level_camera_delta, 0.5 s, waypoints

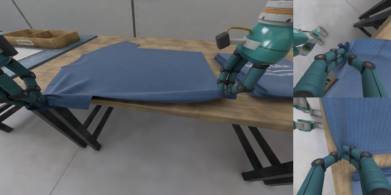R 221 173 205, 0 100 1, 17 -1 99, 0, tips 0 -6 145, 12 7 146, -12 7 146. L -280 173 172, 0 100 1, -38 -1 92, 0, tips 0 12 145, 12 -2 146, -12 -2 147. Base. Head 22 45. Camera 227, 0 70 71, 100 0 0

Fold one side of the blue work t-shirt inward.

R500502503500500500500t500521488i500484492m500482491 L500502503500500500501t500478488i500515492m500517491 B479495500
